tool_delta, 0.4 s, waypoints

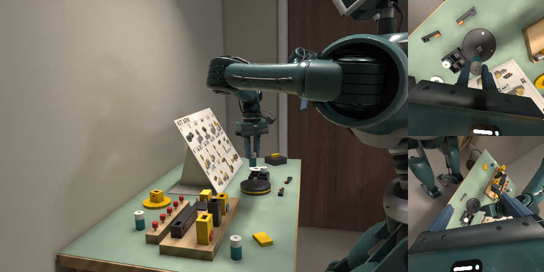R 314 87 1114, -28 70 -66, -71 -61 -34, 110. L 159 278 1079, 0 100 -1, -89 -1 -46, 25. Base. Camera 1164, -1 18 98, 100 5 0

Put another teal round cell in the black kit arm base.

R500500500500500500500 L452463534501499500476 B500500500
